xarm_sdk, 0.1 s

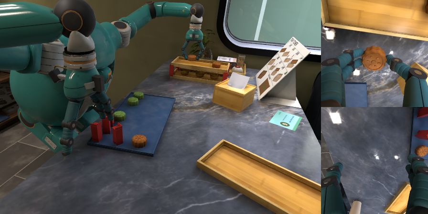R 382 -419 188, 0 0 -100, 0 100 0, 126, tips 0 -75 146, 12 74 147, -12 74 147. L 435 449 155, 0 -1 -100, 100 9 0, 43, tips 0 30 145, 12 -30 147, -12 -30 147. Base. Camera 668 -775 472, -28 84 -46, 94 33 4
right.set_servo_cartesian([382.3, -418.9, 187.6, 180.0, 0.1, -180.0])
right.set_gripper_position(850)
right.move_thumb(0.0, -74.9, 145.6)
right.move_index(11.5, 73.6, 146.7)
right.move_middle(-11.5, 73.6, 146.7)
left.set_servo_cartesian([435.1, 449.4, 154.7, 179.9, 0.4, 95.1])
left.set_gripper_position(290)
left.move_thumb(0.0, 30.0, 145.2)
left.move_index(11.5, -29.9, 146.5)
left.move_middle(-11.5, -30.3, 146.8)
base.move(0.0, 0.0, 0.0)

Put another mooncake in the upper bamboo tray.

right.set_servo_cartesian([382.2, -419.1, 187.1, 180.0, 0.0, -180.0])
left.set_servo_cartesian([447.3, 493.4, 153.7, 180.2, 0.0, 100.6])
left.set_gripper_position(189)
left.move_thumb(0.0, 24.2, 144.1)
left.move_index(11.5, -24.4, 145.5)
left.move_middle(-11.5, -25.5, 146.0)
base.move(0.0, 0.2, 0.0)
